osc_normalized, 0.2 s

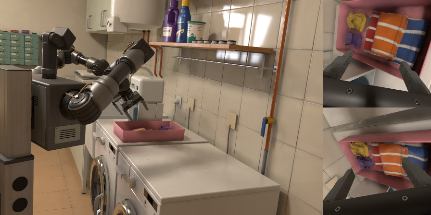R 555 -46 1015, 62 -7 -78, -72 35 -60, 94. L 601 98 1016, 45 -42 -79, -72 35 -60, 94. Base. Camera -613 -1307 1375, 72 67 -18, 69 -72 8

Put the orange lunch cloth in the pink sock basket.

[-0.044, -0.089, 0.026, -0.020, -0.018, 0.044, -0.72, -0.095, -0.014, 0.038, -0.008, -0.021, 0.044, -0.71, 0.000, 0.000, 0.000]
